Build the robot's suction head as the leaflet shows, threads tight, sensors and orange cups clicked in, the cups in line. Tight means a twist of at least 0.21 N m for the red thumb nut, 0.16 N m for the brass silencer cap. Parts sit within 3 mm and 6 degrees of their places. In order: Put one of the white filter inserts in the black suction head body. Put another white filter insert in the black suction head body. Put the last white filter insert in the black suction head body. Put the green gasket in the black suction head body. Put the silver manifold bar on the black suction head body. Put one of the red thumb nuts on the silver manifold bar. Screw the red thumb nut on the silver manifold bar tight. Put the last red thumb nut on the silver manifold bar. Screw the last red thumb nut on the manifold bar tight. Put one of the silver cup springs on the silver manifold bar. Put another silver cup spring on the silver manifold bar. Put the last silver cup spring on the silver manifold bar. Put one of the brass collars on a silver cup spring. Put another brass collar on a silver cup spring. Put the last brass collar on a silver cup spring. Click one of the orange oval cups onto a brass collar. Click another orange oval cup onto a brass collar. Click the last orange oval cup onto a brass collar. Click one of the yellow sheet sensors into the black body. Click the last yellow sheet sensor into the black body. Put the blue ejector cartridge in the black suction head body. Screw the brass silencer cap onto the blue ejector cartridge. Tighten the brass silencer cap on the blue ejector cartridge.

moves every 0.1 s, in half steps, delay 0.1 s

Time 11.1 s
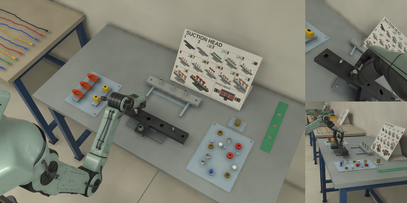C554 R470811461500600500553499585006t519539649i521574650m508554576r486551567e426785359

R538462475500512502500t500493500i499507500m500497505r500499506
R564468458500520502500m500499509r500500508
R580476448498524500500i500501500m500501506r501499507
R586484443498524500500m500500504r501499506
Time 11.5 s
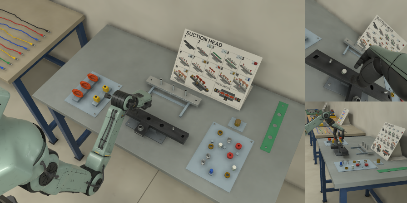C554 R481802454500600501562500578017t519531649i520582650m508552584r486550575e430784360

R589490441500526500500m500500503
R589494441500526498500
R589496441498526498500m500500503
R589498441498526500500m499500503
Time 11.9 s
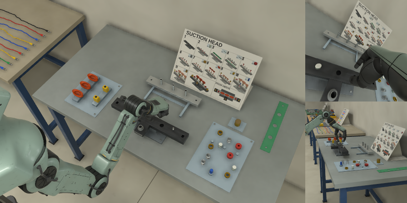C554 R498800443500600501574500567017t519531649i520582650m508552587r487549579e434784358

R588500443498524500500
R588502443498524498500m500501501
R589502441498526498500
R589502441500526498500
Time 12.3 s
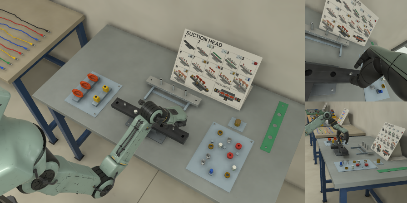C554 R520801428499600500587501549017t519531649i521582650m508552590r487549579e442782357

R588504443500526498500
R588508443498526498500
R588508443498526498500
R589510441500526498500
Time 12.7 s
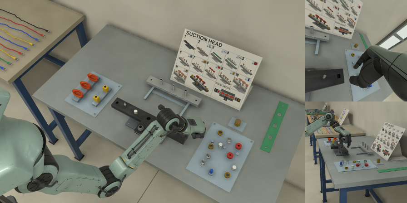C554 R538801417499600500594500533017t519531649i521581650m508553590r487549579e448781357

R588512443500524498500
R586512443498524498500
R586514443498526498500
R586518445500526498500
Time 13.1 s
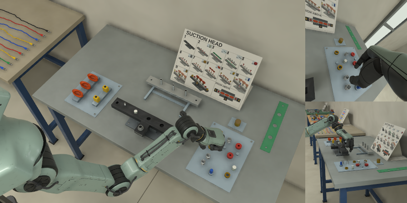C554 R557804404499600500599501515017t519531649i521581650m508553590r487549579e458777356

R579520450500524498500
R573522453498522498500
R560522462498518498500
R546520470500514498500
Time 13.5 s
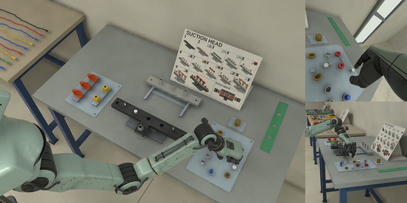C554 R575808393499600500600501496017t519531649i521581650m508553590r487549579e468771356

R533518480500510498500
R522514487
R511508493498502498500
hold
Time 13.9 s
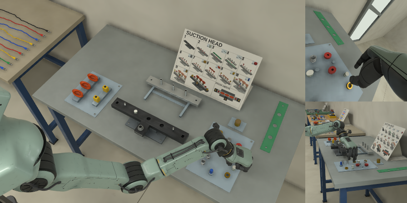C554 R583813387499600500599501488017t519531649i521581650m508553590r487549579e474767355

hold
R498500502
hold
hold
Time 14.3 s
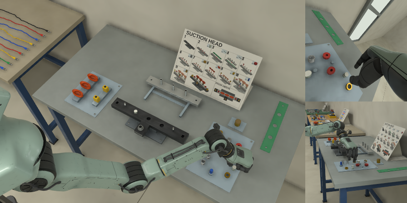C554 R584813387500600500599500488017t519531649i521581650m508553590r487549579e474767356

R501518508
R500536514
R500542514
R501540508
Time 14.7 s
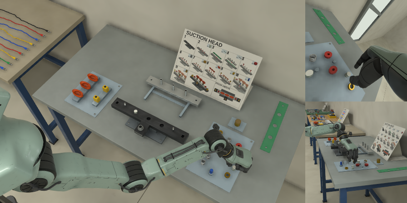C554 R584817389500600500599500488017t519531649i521581650m508553590r487549579e474767356

R500532502
R500524500t500502500i500497500
R500514500t500505500i500494500
R500506500i500493500
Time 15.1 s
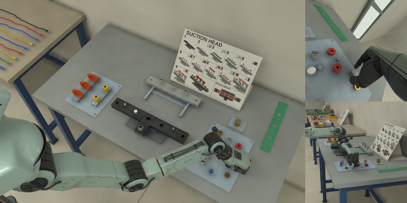C554 R584824390500600500599500488016t519531649i521581650m508553590r487549579e474767357

Rt500505500i501493500
Rt500504500i501493500
Rt500504500i501493500
Rt500501500i500497499
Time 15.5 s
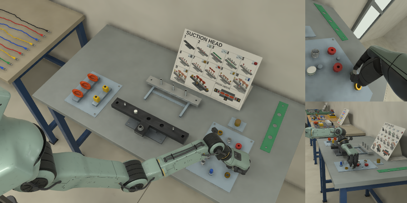C554 R584825390500600500599500488006t519537649i521572651m508553590r487549579e474767357

Rt501505498i501494497m500500499r500500499
Rt501511497i502490496m500499496r500500496
Rt501514496i502488496
Rm500500496r500500496
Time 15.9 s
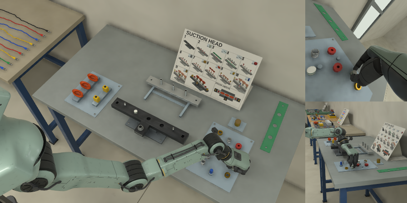C554 R584825390500600500599500488005t519537648i522570650m508552588r487549578e474767357

R500496500m500500496r500500497
R498478502500498500500t502512497i502488496m500500496r500500497
R493458505500494500500m500500496r500501497
R476444517500488500500
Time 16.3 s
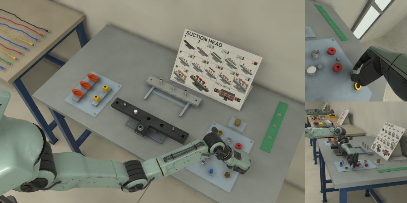C554 R584823390500600500599500489004t519538648i522570650m508552583r487549573e473767357

R454438528500480500500m500500496r500501497
R436442540500474502500
R425452548500472502500m500500497r499501497
R418460554500472502500
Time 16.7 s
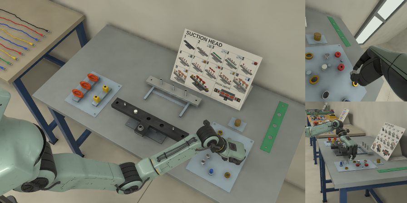C554 R575810396501600500600499503004t519539648i522570650m508552578r487550569e467771356

R416466555500472502500m500501498r500501499
R416472555502472502500
R414476555502472502500
R412480557500472502500
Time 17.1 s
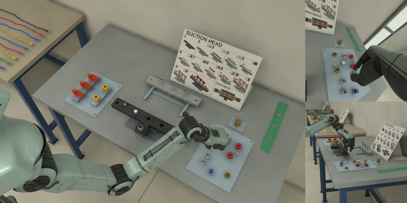C554 R556802407501600500597499523004t519539648i522570650m508553576r486551568e458777357

R411482559499470504500
R412486557499470504500
R412488557500472502500
R412492557500472502500
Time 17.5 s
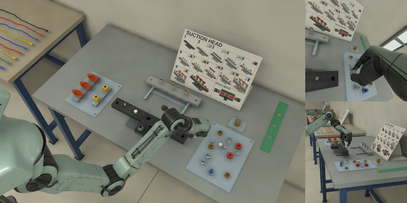C554 R537798419501600500590499544004t519539648i522570650m508553576r487551568e449780357

R411492559502472502500
R411496559502472502500
R411500559500472502500
R410506557500470502500
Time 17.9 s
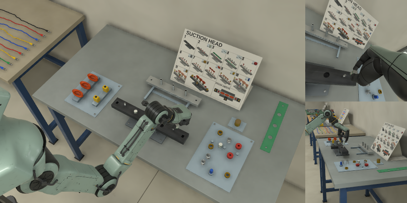C554 R518796432501600500579499562004t519539648i522570650m508553576r487551568e442782358

R412510555500472502500
R420514552502474502500
R429520547502476502500
R442524539500480502500t503512496m500501500
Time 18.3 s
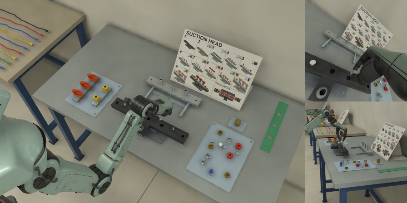C554 R498798444501600500564500577004t519539648i522570650m508553576r487551568e436783359

R454524530500484502500
R467520520502490502500
R478518511502494500500
R491510505
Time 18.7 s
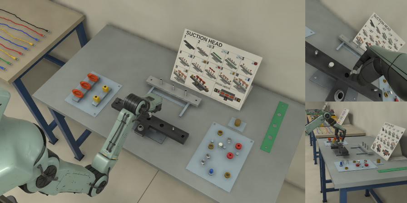C554 R488803451500600499554500584004t520539648i522570650m508554576r487551568e432784359

R498504502
hold
hold
R500510498
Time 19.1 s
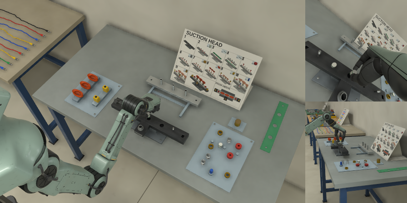C554 R486804451500600500553500585004t520539648i522570650m508554576r487551568e432784358

R500520498
R500524498
R500522500
R502520500
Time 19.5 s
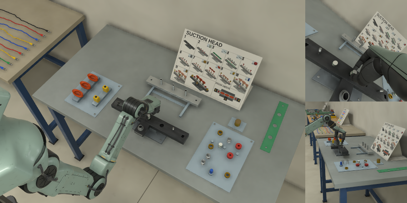C554 R486808451500600500553500585004t520539648i522570650m508554576r487551568e431785357

R500516500
hold
hold
hold
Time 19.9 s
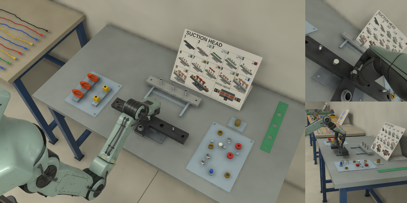C554 R486811451500600500553500585005t520539648i522570650m508554576r487551568e430785356

Rt501506499i501494499
R500498500t499500500i500499500
Rt500499500i500500499
Ri500500499
Rt501500500i500501500
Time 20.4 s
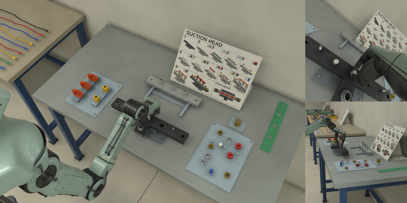C554 R486811451500600500553500585007t519537648i522571650m508554576r487551568e430785356

R502496500t501499500i500501500
R502478498t500495500i499505500m500500501r500500501
R508460497500498500500t500493500i499509500m500501504r500498506
R532452488i499508500m500498508r500499506
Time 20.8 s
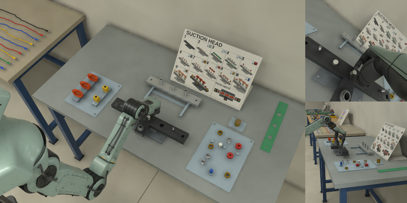C554 R487808451500600500553500585012t520534648i521575650m508554577r487551568e431785358

R558452477500496502500t500498500m500498509r500499507
R579466470500494502500t499501500i499501500r500499506
R591482466500494500500r500499505
R596494464500496500500m499500503r500499503
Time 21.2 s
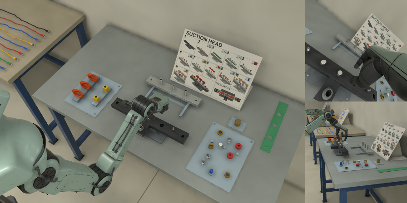C554 R498799447500600500550500586018t520530648i520581650m508552586r487549577e438783360

R596500464500496500500
R596506462500494500500m500500503
R596510462500494498500
R596514462500496498500
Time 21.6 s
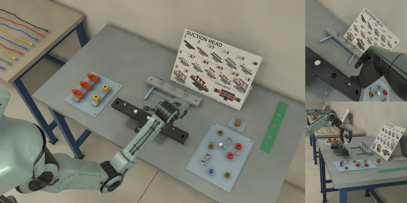C554 R519799439499600500547500589017t519531648i520582650m508552589r487548579e450779361

R596516464500496498500
R596518464500496498500
R594518464500496500500
R592520464500496500500
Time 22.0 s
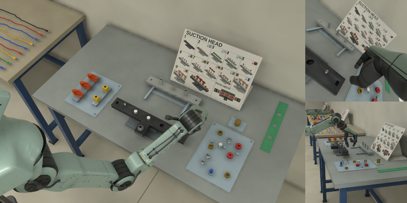C554 R544804430499600500543500590017t519531648i520581650m508552590r487548580e466771360

R591522466500496498500
R585524467500496498500
R577522470500496498500
R564520476500496498500
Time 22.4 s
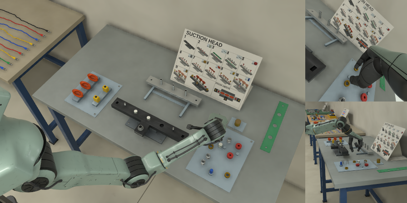C554 R563809423499600500539500592017t519531648i520581650m508552590r487548580e480761359

R551516483
R536514487
R523510491501498496500
R513506496
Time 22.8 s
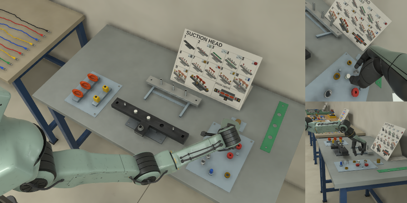C554 R573812419499600500538500593017t519531648i520581650m508552590r487548580e486755359

hold
hold
hold
R492518503
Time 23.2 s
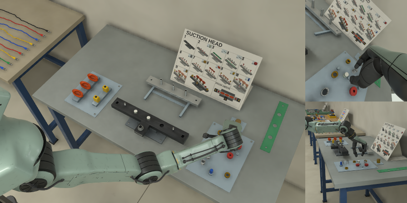C554 R575813419500600500537499593017t519531648i520581650m508552590r487548580e487754359

R487536506
R487544504
R492540503
R496532501
